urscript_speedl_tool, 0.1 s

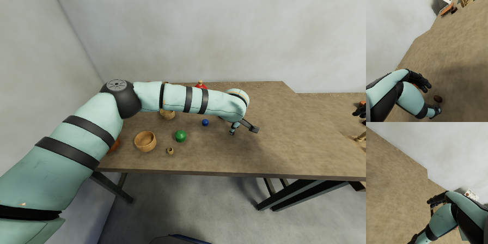R 422 228 199, -1 100 0, 56 0 83, 81, tips 13 -10 103, 18 89 104, 3 89 105. L 195 390 345, 0 100 0, -60 0 -80, 37, tips 13 -14 105, 20 -64 105, 5 -64 105. Base. Head 12 32. Camera 429, -3 70 71, 100 5 0

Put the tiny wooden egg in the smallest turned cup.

speedl(in_tool([0.000, 0.000, 0.000, 0.00, 0.00, 0.00]), a=5) # right
rq_move(0) # right
set_thumb([0.000, 0.000, 0.000]) # right
set_index([0.000, 0.000, 0.000]) # right
set_middle([0.000, 0.000, 0.000]) # right
speedl(in_tool([0.004, 0.003, 0.029, 0.00, 0.00, 0.00]), a=5) # left
rq_move(144) # left
set_thumb([0.000, -0.018, 0.000]) # left
set_index([0.000, 0.020, 0.000]) # left
set_middle([0.000, 0.015, -0.005]) # left
set_base([0.000, 0.000, 0.00])
set_head([0.00, 0.00])
